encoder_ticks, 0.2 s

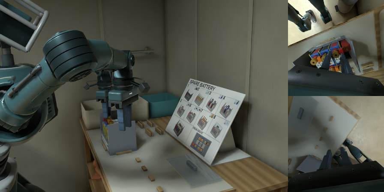R joints 138 50 -125 120 -61 81 104, 366 -209 1000, -2 1 -100, -71 -70 1, 28. L joints 108 47 -103 120 101 -84 36, 383 165 931, 0 0 -100, 57 82 0, 28. Torso joints 323. Base. Camera 158 -999 1289, 32 92 -23, 94 -34 -5
3621,2615,628,3417,1352,2966,3230,28,3282,2578,873,3410,3197,1090,2461,28,323,0,0,2048

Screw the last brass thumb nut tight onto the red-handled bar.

3621,2615,628,3417,1352,2965,3230,28,3292,2576,861,3411,3202,1098,2773,28,323,0,0,2048
